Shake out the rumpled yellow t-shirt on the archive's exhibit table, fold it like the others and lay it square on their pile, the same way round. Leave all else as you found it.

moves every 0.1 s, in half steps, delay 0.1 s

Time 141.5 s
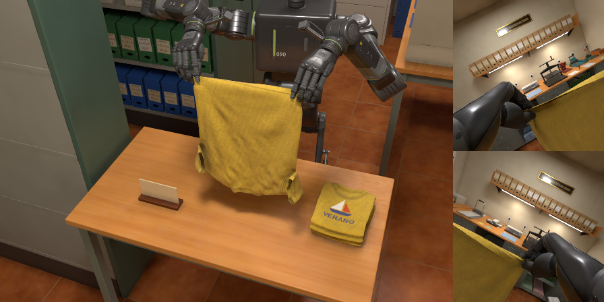C540 R468682543505582443471446421000t516542625i523555627m503547626r488547621l472549609e429673655 L536682516456582462535554577000t516460624i522449626m503454625r487453622l473451610e615712578

R480502449488504503500 L480502449489498507500
R478500450488502503500e510506473 L479502449489498507500
R479502449488502503500e510506473 L479500449489496507500
R480502451486502503500e510508473 L482502451489496507500
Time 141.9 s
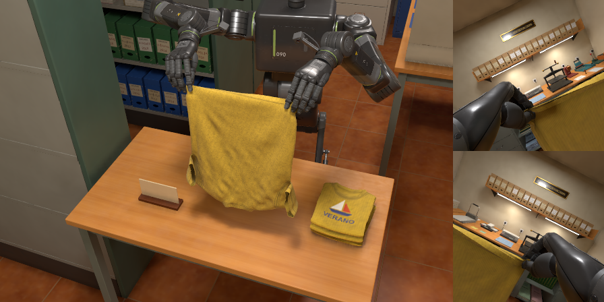C540 R464682534503578438471441425000t516542625i523555627m503547626r488547621l472549609e431674651 L531682506454578458532559574000t516460624i522449626m503454625r487453622l473451610e611712578

R480504451488502503500 L480502451489498507500
R480510451488502503500 L482510451489498507500
R480514451488504503500 L480512451489498507500
R482520453488504503500 L482520453491496506500
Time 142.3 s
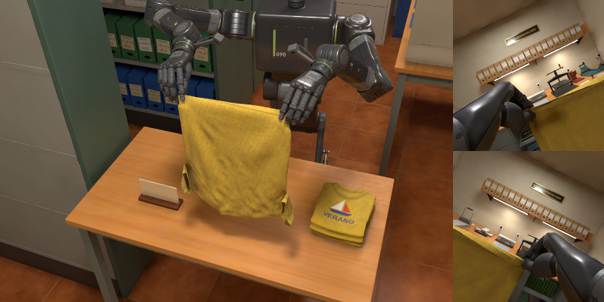C540 R459685522501573431471434430000t516542625i523555627m503547626r488547621l472549609e433677644 L526684495451572451528566570000t516460624i522449626m503454625r487453622l473451610e604712578

R480522453488502501500 L482524453491498506500
R480526453488502501500 L482528453489498507500
R480530453488502503500 L483530455489498507500
R483530457490502502500e514530464 L483530457491496506500
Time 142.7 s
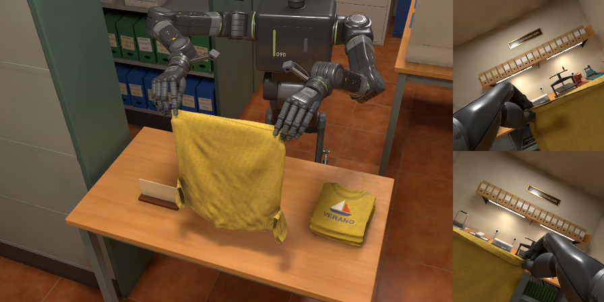C540 R454690512499567426471429436000t516542625i523555627m503547626r488547621l472549609e435683638 L522690485449567446524571566000t516460624i522449626m503454625r487453622l473451610e598713579

R484530461490502502500e513528470 L486530460491496506500
R489522470492502502500 L489522470
R493518479494502501500 L493516479495498503500
Lt506457473
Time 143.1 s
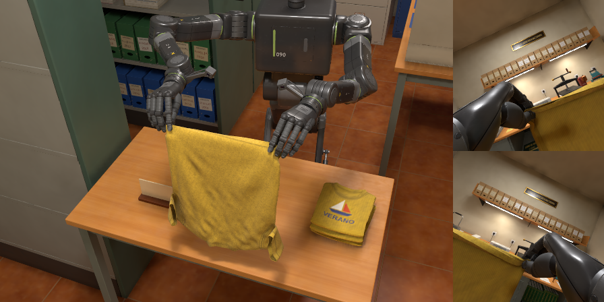C540 R452695506497564423471426439000t516542625i523555627m503547626r488547621l472549609e436687634 L519695478448564443522574564000t516460624i522449626m503454625r487453622l473451610e593713579

R502500500 L502500500
hold
hold
hold
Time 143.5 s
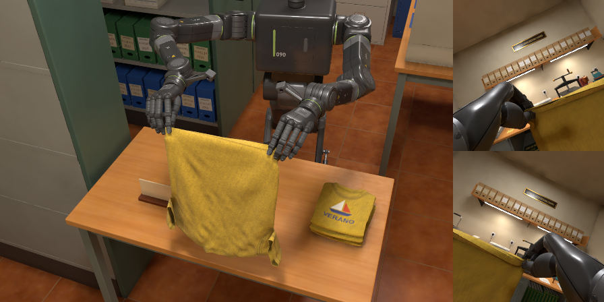C540 R451695505497563423471425440000t516542625i523555627m503547626r488547621l472549609e437688633 L519695477448563442521575563000t516460624i522449626m503454625r487453622l473451610e592712579

hold
hold
hold
hold
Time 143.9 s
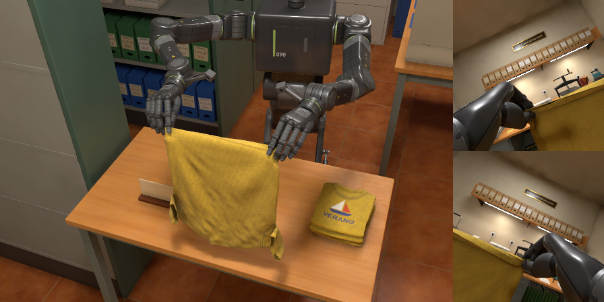C540 R451696505497563423471426440000t516542625i523555627m503547626r488547621l472549609e437688632 L519695477448563442521575563000t516460624i522449626m503454625r487453622l473451610e592712579

hold
hold
hold
hold
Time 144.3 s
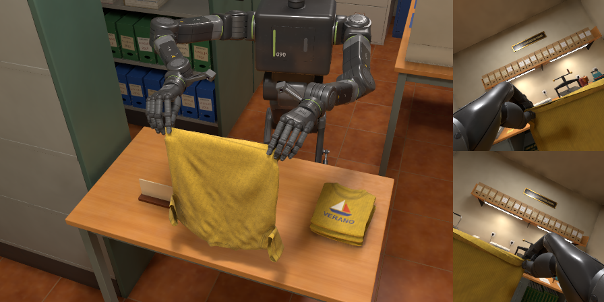C540 R451695505497563423471426440000t516542625i523555627m503547626r488547621l472549609e437688632 L519695477448563442521575563000t516460624i522449626m503454625r487453622l473451610e592712579

hold
hold
L503496505
R502494501
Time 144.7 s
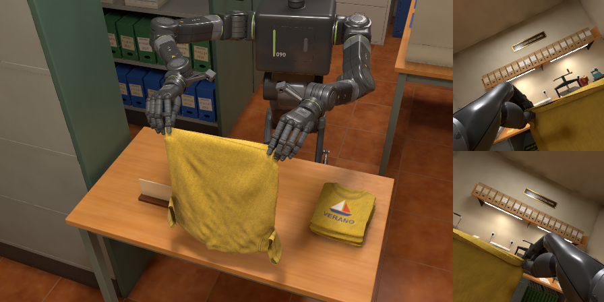C540 R451695505497563423471426440000t516542625i523555627m503547626r488547621l472549609e437688632 L519695477448563442521575563000t516460624i522449626m503454625r487453622l473451610e592712579

hold
hold
hold
hold
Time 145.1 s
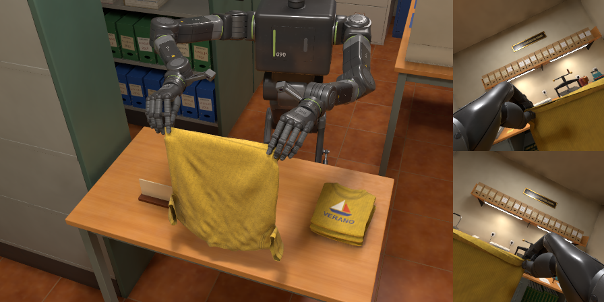C540 R451695505497563423471426440000t516542625i523555627m503547626r488547621l472549609e437688632 L519695477448563442521575563000t516460624i522449626m503454625r487453622l473451610e592712579

hold
hold
hold
hold
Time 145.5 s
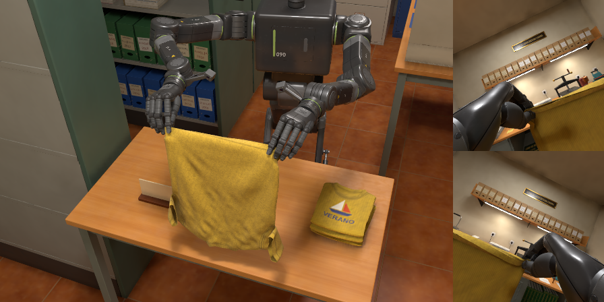C540 R451695505497563423471426440000t516542625i523555627m503547626r488547621l472549609e437688632 L519695477448563442521575563000t516460624i522449626m503454625r487453622l473451610e592712579

R503498503
hold
hold
hold
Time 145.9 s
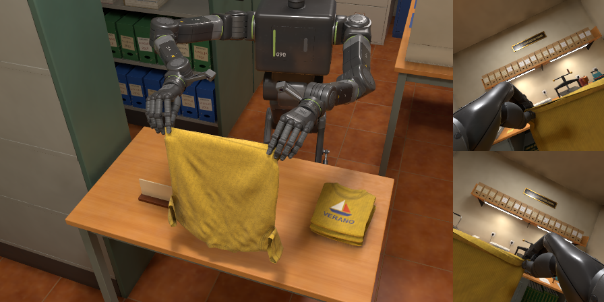C540 R451695505497563423471426440000t516542625i523555627m503547626r488547621l472549609e437688632 L519695477448563442521575563000t516460624i522449626m503454625r487453622l473451610e592712579

hold
hold
hold
hold
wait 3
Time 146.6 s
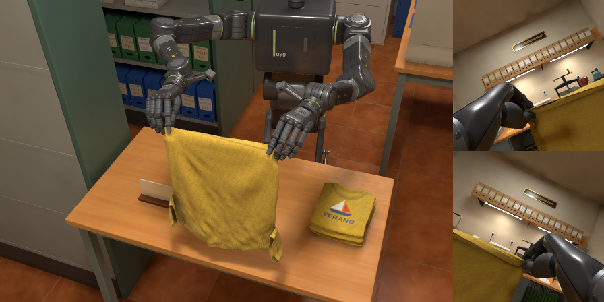C540 R451695505497563423471426440000t516542625i523555627m503547626r488547621l472549609e437688632 L519695477448563442521575563000t516460624i522449626m503454625r487453622l473451610e592712579

hold
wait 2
R503508503 L505510503
R503522505 L505524505
R506542507 L506544509
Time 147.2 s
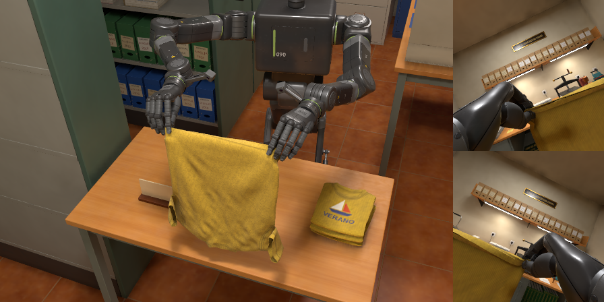C540 R451696505497563423471426440000t516542625i523555627m503547626r488547621l472549609e437689632 L519696477448563442521575563000t516460624i522449626m503454625r487453622l473451610e592713579

R507554511 L505554513
R510562516 L509562518
R512560524e486534510 L512560524
R517556535 L517558535
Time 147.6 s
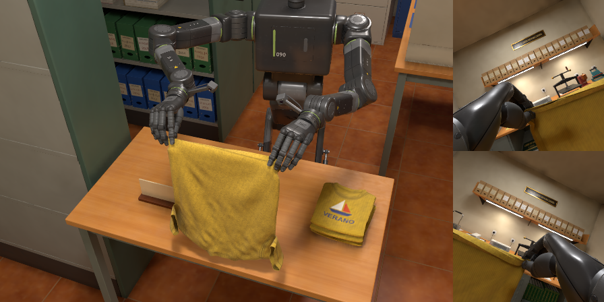C540 R452709507497563423470425440000t516542625i523555627m503547626r488547621l472549609e434697634 L520709480448563442521575563000t516460624i522449626m503454625r487453622l473451610e596725581

R522554546 L522554546
R523550552 L525552552
R523550552 L523550554
R522550550 L521550553502502500500
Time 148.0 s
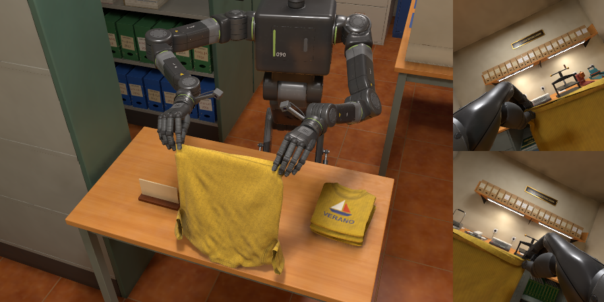C540 R456718515497563423471425440000t516542625i523555627m503547626r488547621l472549609e430702638 L523718488448563442520575563000t516460624i522449626m503454625r487453622l473451610e601737583

R523550552502500500500e485520522 L523550552
R523548552504498499500 L522550550e540550527
R525546552 L523550552501502498500e538546530
R523544552 L523544552501502498500e535540533
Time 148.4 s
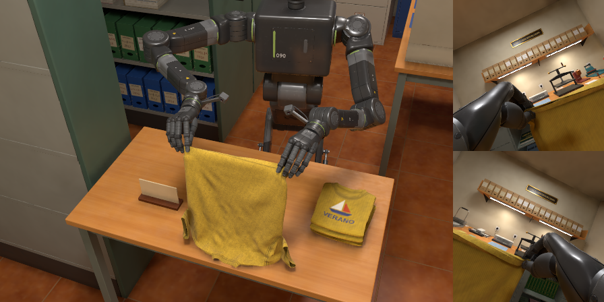C540 R459728525498564423471426439000t516542625i523555627m503547626r488547621l472549609e427706643 L527728498448564443521574564000t516460624i522449626m503454625r487453622l473451610e608750589

R523552554504500501500 L523552554e531548536
R523548552 L522548550504500499500
R522548550504500499500 L523548552
R522550550504498499500 L522548550504502499500
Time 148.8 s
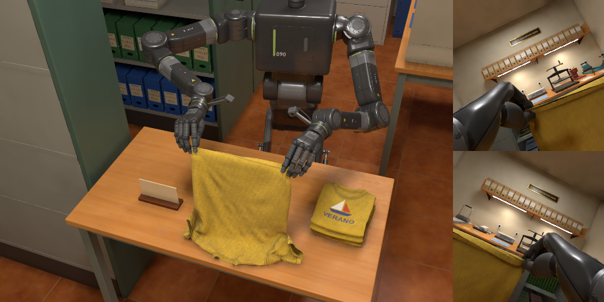C540 R464739536498566425470428438000t516542625i523555627m503547626r488547621l472549609e424711649 L532739509449565444522573565000t516460624i522449626m503454625r487453622l473451610e616760598

R522548550504498499500 L522550550503502497500
R523548552504498499500 L524548550503502497500
R522550550504500499500 L523550552503500497500
R522550550504500499500 L522550550504500499500
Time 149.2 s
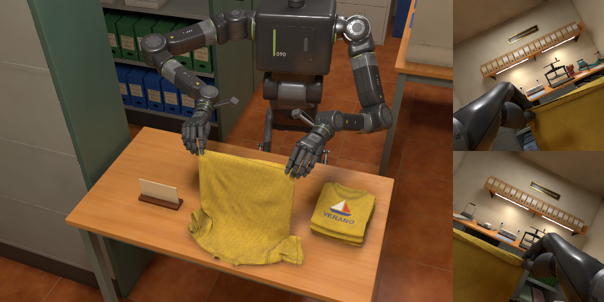C540 R468749546499568426470429436000t516542625i523555627m503547626r488547621l472549609e423715653 L536749519449567446524571566000t516460624i522449626m503454625r487453622l473451610e622767606

R522548550504498501500 L520550551504502499500
R522548550504498501500 L522550548503502497500
R522550550504498499500e498516511 L522550550503502497500
R522550550504500499500 L522550550
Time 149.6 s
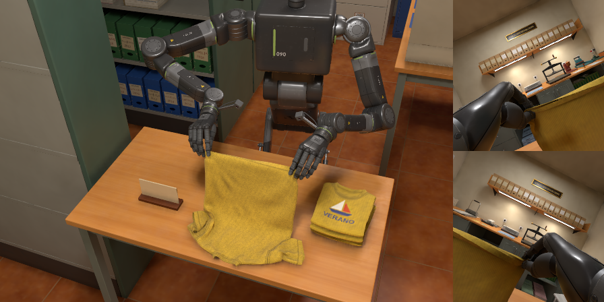C540 R472759556500570428471431434000t516542625i523555627m503547626r488547621l472549609e422720655 L540759528450569448526569568000t516460624i522449626m503454625r487453622l473451610e627773615

R521550551504500499500 L522550550504500499500
R521548553504500499500 L522548550503500497500
R520548551504498499500 L520548551503502497500
R522548550504498499500 L521550551503502497500
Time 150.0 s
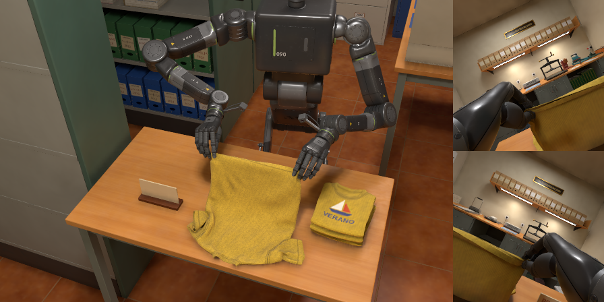C540 R475768564500571430470433432000t516542625i523555627m503547626r488547621l472549609e422723657 L543768537451571450526567569000t516460624i522449626m503454625r487453622l473451610e630777623

R522550550506498499500 L521550551504502499500
R522550550e505522503 L522550550503500497500
R522550550504500499500 L522550550503500497500
R522550548504500499500 L522550548503502497500
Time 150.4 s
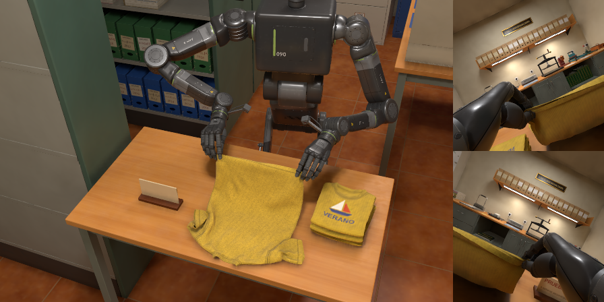C540 R480778574501573432471435430000t516542625i523555627m503547626r488547621l472549609e422728659 L547778547452573452528565570000t516460624i522449626m503454625r487453622l473451610e635780634

R522550550506498501500 L520550549506502499500
R522548548 L520550549
R522548550504498499500 L520550551503500497500
R521550551506500499500e511528502 L522550550503502497500
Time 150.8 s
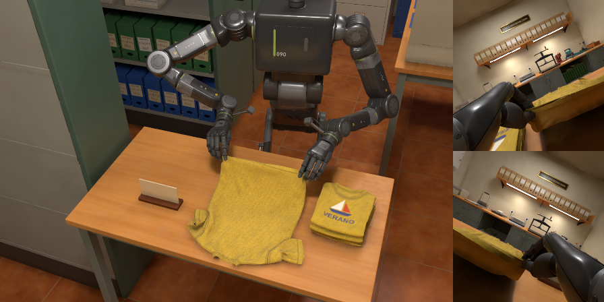C540 R484789585502575434471437428000t516542625i523555627m503547626r488547621l472549609e424735660 L552789557452575454529563572000t516460624i522449626m503454625r487453622l473451610e640782648

R520548551506500499500e511526502 L522548550505502497500
R522546550506498499500e513528501 L522548550
R523546552e512530505 L523546552505500497500
R521546553506498499500 L521544553505502497500
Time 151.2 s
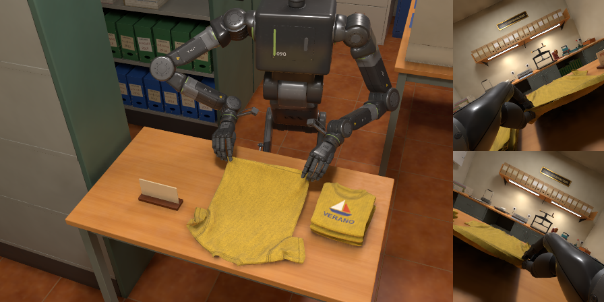C540 R488798594503577437471440425000t516542625i523555627m503547626r488547621l472549609e426739661 L555798566453577456531561573000t516460624i522449626m503454625r487453622l473451610e643781657

R523544554506500499500 L521542553505502497500
R523542552506500499500 L523542552
R520536549506500501500 L522538548503500497500
R515526537 L517528537503500497500
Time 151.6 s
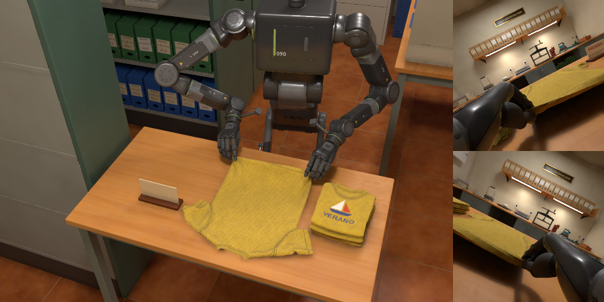C540 R492806605504579439471443424000t516542625i523555627m503547626r488547621l472549609e428745662 L560806577454579459533558575000t516460624i522449626m503454625r487453622l473451610e645780668

R512520526504498499500e508514498 L510520526
R507510513 L505510511
L503506503502500500500
L501500498
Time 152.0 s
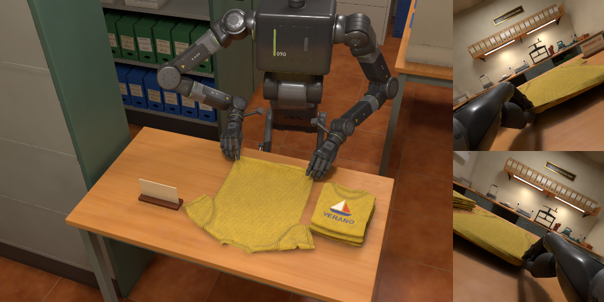C540 R494810610505580441471444422000t516542625i523555627m503547626r488547621l472549609e430748663 L561810582455580460533557575000t516460624i522449626m503454625r487453622l473451610e646778674

R500500498
hold
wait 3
R499502496 L499502494
R497502495 L498502492
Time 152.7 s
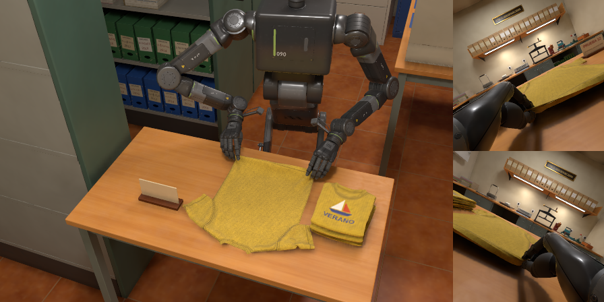C540 R494810610505580441471444422000t516542625i523555627m503547626r488547621l472549609e430748663 L562810582455580460533556576000t516460624i522449626m503454625r487453622l473451610e646778674

hold
R499500496
hold
hold
hold
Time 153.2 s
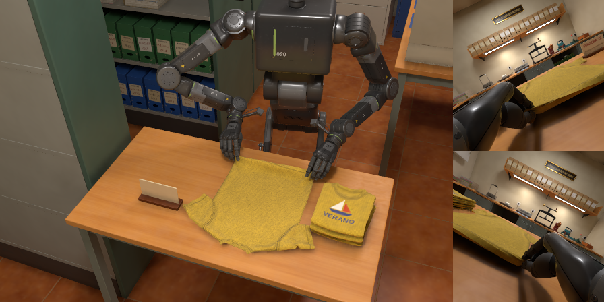C540 R494810609505580441471444422000t516542625i523555627m503547626r488547621l472549609e430748663 L561810581455580460533556576000t516459624i522448626m503454625r487453622l473451610e646779673

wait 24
L500500498502502500500
R500500498508498498500 L500502498507502496500
R500502500516496496500 L501504498515504492500e530488456
R501502498516496496500 L502502500513504493500
hold
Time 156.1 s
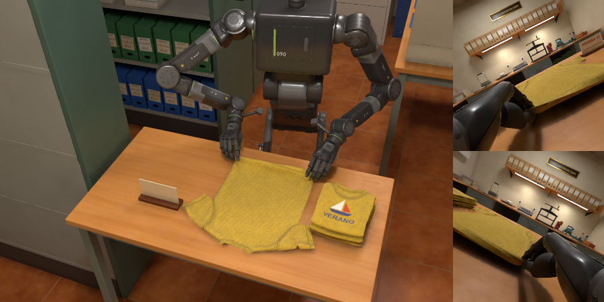C540 R494811610507584446471450418000t516542625i523555627m503547626r488547621l472549609e428746663 L561811581457584466536551578000t516459624i522448626m503454625r487453622l473451610e650777667

L500500500501500498500
R500498500
hold
hold
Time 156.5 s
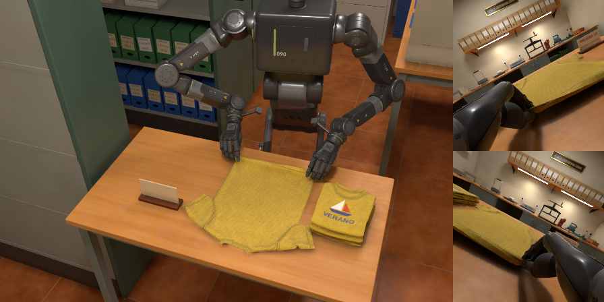C540 R494811609508585448472452417000t516542625i523555627m503547626r488547621l472549609e428746663 L561811582458585467537549579000t516459624i522448626m503454625r487453622l473451610e650777667

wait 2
Rt505542474i496472486m502488492r500501501l500501500 Lt505460475i496526486m502510493r500499500l499500500
Rt502525487i497485493m501498496r499507501l498507501 Lt502475488i498513494m501501497r500493501l499495500
Rt500499497i498502497m500513500r500514501l499514501 Lt500500498i499494500m500487501r499482502l499487500
Rt499486500i499512500m501517500r500517500l501518500 Lt499513500i499486500m500486500r500483500l499483501
Rt499482500i500509498m501516500l501512500 Lt498516501i498484500m501484501l500489500
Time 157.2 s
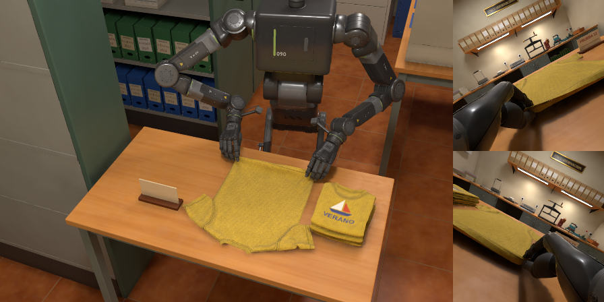C540 R494811609508585448472451417000t516543623i521558626m504554625r487556622l471558610e428746663 L561811582458585467537549579000t516458623i522444626m504447625r487442623l472443610e650777667

Rt499483501i500508499m501511500r500507499l501507499 Li499489498m501489500r501495499l501493499
Rt500494500i500502499m500503500 Lt500505501i499498499m500495501l501497499
Rr500501500 Lm500499500
Rt500502501i500499501
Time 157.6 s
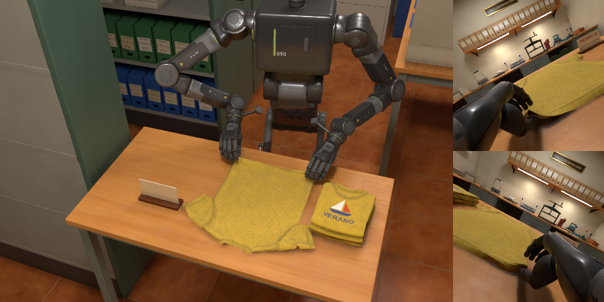C540 R494811610508585448472451417026t515526624i521567625m504567625r487566621l472568609e428745663 L561811582458585467537549579025t515473624i521433625m504434625r488434622l472433609e650777667

Lt500499500l500499500
Ri500499500
hold
Li501500500
R500500500t500499500i500502500m500501500r500502500l500502500 Lt500502500i501499500m500498500r500498500l500498500
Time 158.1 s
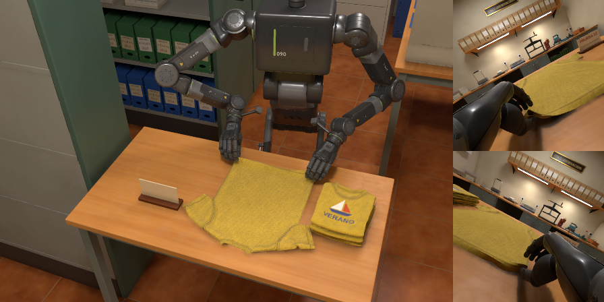C540 R494811610508585448472451417023t515528625i521566625m504566625r487566622l472568609e428745663 L561811582458585467537549579023t515472625i521434625m504434625r488434622l472432609e650777667

R502498508502500501500t500493500i500507500m500506500r500507500l500507500 L506498507502500500500t500507500i500494500m500493500r500493500l500493500
R504496517506496501500 L510496516
R507490527510492500500 L516492525503502497500
R507486527512486499500 L518488524505506495500i500498500
R504482517513478501500 L520480514506512492500
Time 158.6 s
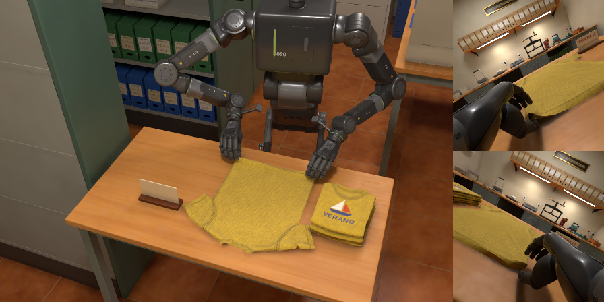C540 R495810614509587452474455414036t515521625i521572625m504572625r487573622l472575609e426743665 L564810585459586469539547579036t515479625i521428625m504427625r488427622l472425609e654774669

R501478504514470505500 L519476502507518488500
R497474497512466507500e469440534 L517474492507520486500
R497470495512464507500e472438538 L516472490507522486500
R497466495512464507500 L514468490507522486500
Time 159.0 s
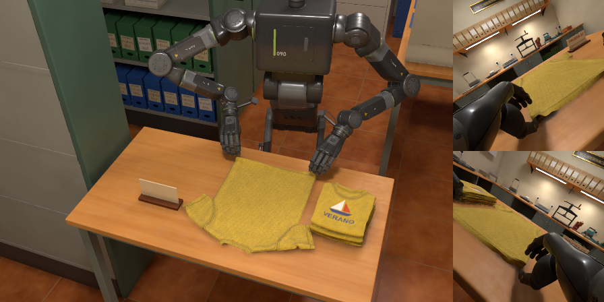C540 R495806615514591460491461408036t515521625i521572625m504572625r487573622l472575609e422735669 L567806586462589476549542577037t515479625i521427625m504427625r488427622l472425609e663768659

R496464493512464507500 L515464492507522486500
R494462491512464507500 L514462490507522486500
R493460489512464507500 L514460488507522486500
R493456487512464507500 L513456487507522486500
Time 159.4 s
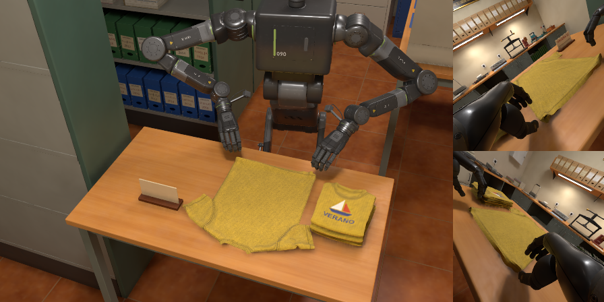C540 R494800615517594472515469406036t515521625i521572625m504572625r487573622l472575609e418723676 L570800585468593485563533570037t515479625i521427625m504427625r488427622l472425609e671756644

R492452485512464507500e493456529 L511452485507522486500
R492450483510466508500 L509452486507520486500
R492452483510468506500 L509452486507518488500
R492460485508474506500e498468500 L505460488506516490500
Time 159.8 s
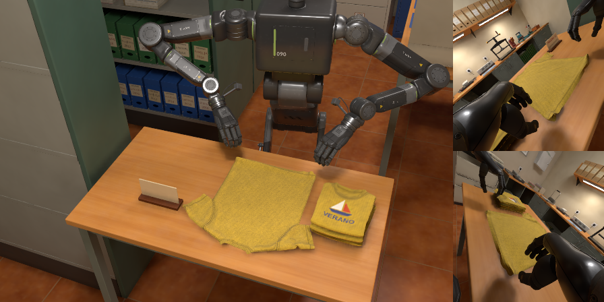C540 R493791613517597483539478411036t515521625i521572625m504572625r487573622l472575609e416714681 L572791583476597493576523561037t515479625i521427625m504427625r488427622l472425609e675744631

R493468487507480504500e500480500 L505468488504512493500
R496480493e501490498 L502480493
R499490496
R500498500500498500500 L500498498500502500500
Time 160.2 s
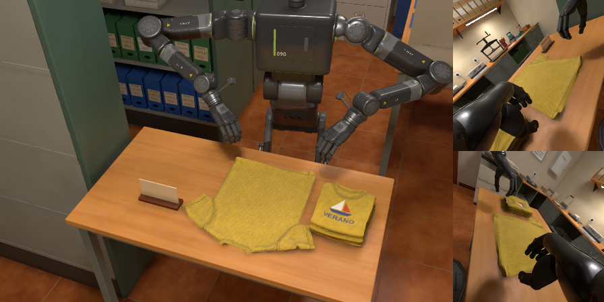C540 R492785611516598490552483416036t515521625i521572625m504572625r487573622l472575609e416709681 L573785581481598498582517555037t515479625i521427625m504427625r488427622l472425609e675740626

hold
hold
L500498500
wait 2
R502498500 L500498500
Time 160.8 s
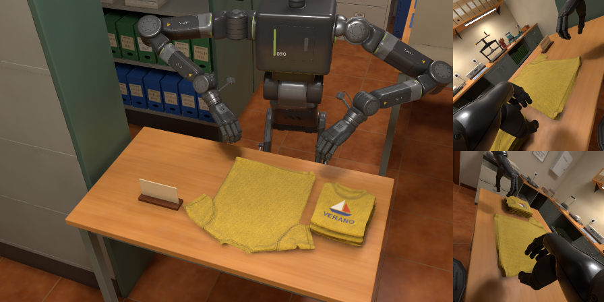C540 R492785611517598490552483417036t515521625i521572625m504572625r487573622l472575609e416709681 L573785581481598498582517554037t515479625i521427625m504427625r488427622l472425609e675739626

R502498501 L500498502
hold
hold
hold
R490498484t500499500i500502500m500502500r500502500l500502500 L484500504500506498500t500499500i500501500m500501500l500501500
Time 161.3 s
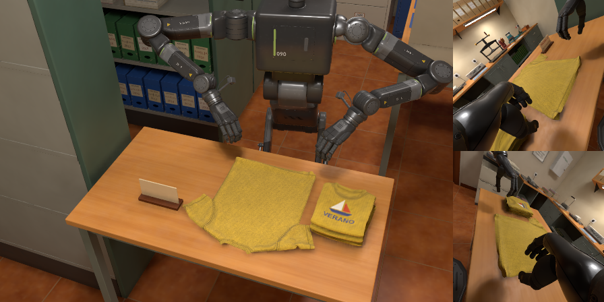C540 R492785611517598490552483417036t515521625i521572625m504572625r487573622l472575609e416709681 L573785582481598498582517554037t515479625i521427625m504427625r488427622l472425609e675739626

R479496464502500501500e500494484 L467500510500512498500
R466494438505498503500i500501500r500501500e501492469 L440500517497522497500
R458494422505496503500e503496460 L425498522497530495500
R452494411505496503500e506496449 L410500528496536493500
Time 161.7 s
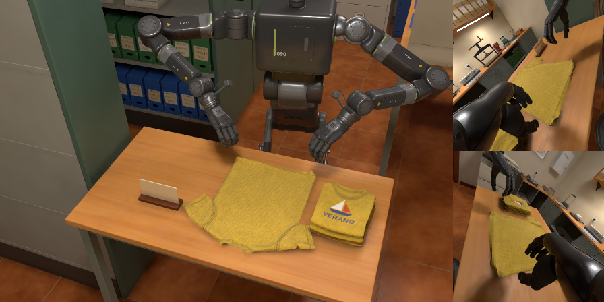C540 R488784603515599492553485417039t515520625i521574625m504574625r487575622l472577609e416708678 L566785584482598498587517546035t515478625i521428625m504428625r488427622l472426609e671744623

R449496409505496503500e509492442 L406502529496538491500
R452496413505496503500e510488440 L403502532496540491500
R456496420505496503500e512494446 L403500532496540491500
R460496429505496503500e511498452 L405502533496538493500
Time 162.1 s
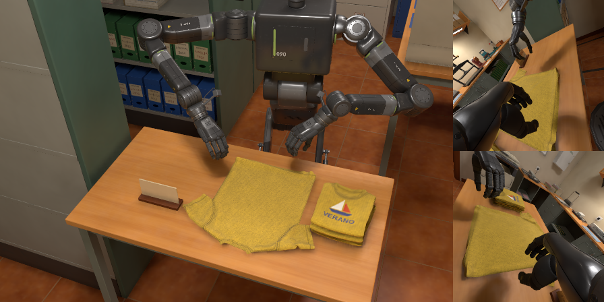C540 R478784586514599496556489418039t515520625i521574625m504574625r487575622l472577609e418707667 L548785590488599500597512521035t515478625i521428625m504428625r488427622l472426609e655753611

R462498435505496505500 L407504533497536495500
R465504441503496505500 L408510535497532495500
R468510444503496505500 L407512533499530494500
R469518450 L409518532499528494500
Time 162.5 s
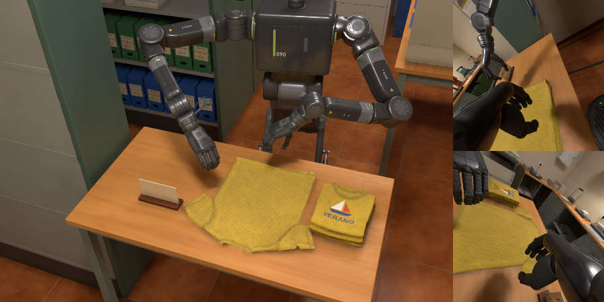C540 R470785572511599500559494419039t515520625i521574625m504574625r487575622l472577609e421708656 L527788597494600500600506495035t515478625i521428625m504428625r488427622l472426609e630758599

R470522452503498505500 L411522532499528496500
R473528455503498505500 L411528534499528496500
R477532458503498505500 L411532534499528496500
R479536464503498505500 L415534531499526496500
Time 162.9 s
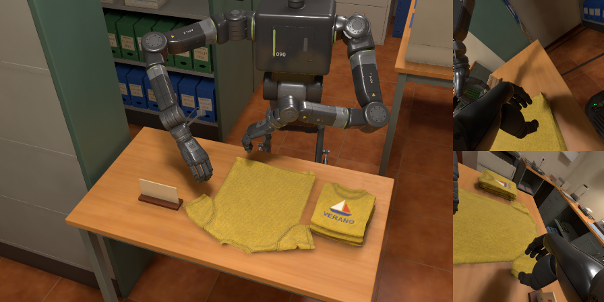C540 R464790564509600503560497420039t515520625i521574625m504574625r487575622l472577609e423711650 L511792602497600501598503479035t515478625i521428625m504428625r488427622l472426609e615759597

R481536472 L424534527499524496500
R487528481501498504500 L440528525500518498500
R493522489 L459518516498514499500
R499508494 L480508511
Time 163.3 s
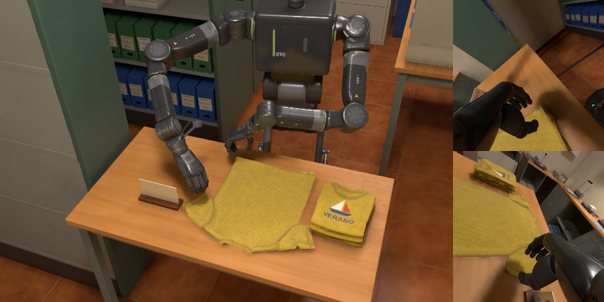C540 R460797559506600505561500421039t515520625i521574625m504574625r487575622l472577609e427717644 L497799607500600501593500464035t515478625i521428625m504428625r488427622l472426609e597760597

Re503498495
R502498501
L502498501
hold
